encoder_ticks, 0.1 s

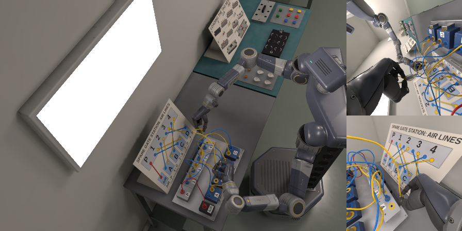R joints 18 87 -87 70 87 -44 48, 599 86 127, -18 54 -82, 96 28 -2, 0, tips 15 35 124, 16 57 125, 7 44 65, -10 42 58, -22 41 53. L joints 72 64 -51 72 -48 94 36, 508 331 235, 79 -56 -25, 55 83 -8, 0, tips 17 -36 107, 19 -55 108, 7 -45 62, -10 -43 56, -22 -42 51. Torso joints 541. Base. Camera 470 970 1633, 17 -53 -83, -98 -14 -11
2250,3032,1061,2848,3040,1547,2589,0,15,35,124,16,57,125,7,44,65,-10,42,58,-22,41,53,2868,2781,1470,2865,1505,3119,2458,0,17,-36,107,19,-55,108,7,-45,62,-10,-43,56,-22,-42,51,541,0,0,2048

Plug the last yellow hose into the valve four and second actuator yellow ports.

2234,3032,1029,2873,3001,1575,2653,0,16,41,122,17,51,123,6,45,65,-10,43,58,-21,41,53,2876,2728,1446,2845,1473,3131,2388,0,19,-43,103,20,-48,104,7,-45,63,-10,-43,56,-22,-42,51,543,0,0,2048
